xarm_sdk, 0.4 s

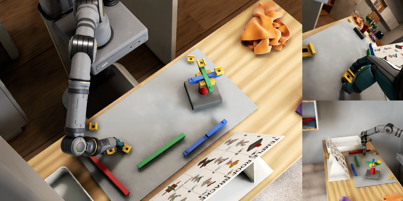R 485 -237 867, 0 0 -100, 29 96 1, 42, tips 13 12 104, 18 66 105, 4 67 105. Camera 1000 -397 2268, -37 26 -89, 62 78 -3
arm.set_servo_cartesian([485.5, -237.4, 866.7, 179.7, 0.0, 163.3])
arm.set_gripper_position(444)
arm.move_thumb(12.6, 11.8, 104.3)
arm.move_index(17.9, 66.4, 105.3)
arm.move_middle(3.9, 66.6, 104.9)

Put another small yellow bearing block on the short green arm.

arm.set_servo_cartesian([485.2, -237.4, 865.5, 180.0, -0.1, 163.2])
arm.set_gripper_position(188)
arm.move_thumb(14.6, 26.8, 104.3)
arm.move_index(17.9, 55.4, 105.4)
arm.move_middle(2.9, 57.6, 105.9)
